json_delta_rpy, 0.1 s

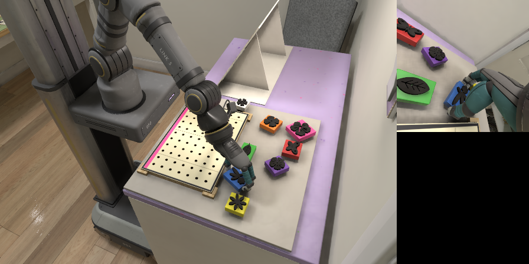R 525 -175 34, 0 0 -100, 88 -48 0, 53, tips 13 6 105, 18 71 105, 4 72 105. Camera 645 -577 608, -34 62 -70, 91 41 -7

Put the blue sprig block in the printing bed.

{"arm": {"position": {"x": -0.1, "y": 0.1, "z": 7.4}, "grip": 0.47}}
